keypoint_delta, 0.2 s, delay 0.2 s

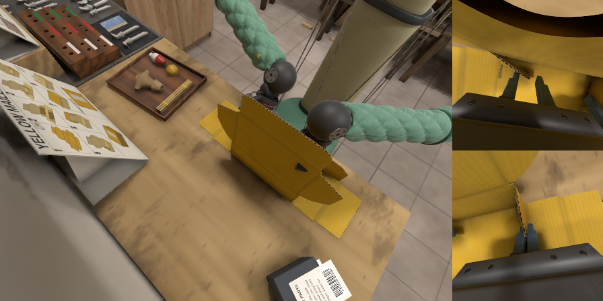R 86 589 356, -38 82 -42, -74 0 68, 2. L 195 569 223, -21 95 -23, -73 0 68, 34. Base. Camera 612, 4 89 46, 100 -5 0

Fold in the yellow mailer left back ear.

R501503500495500503502500497 L576502483503502510497502504 B500500500
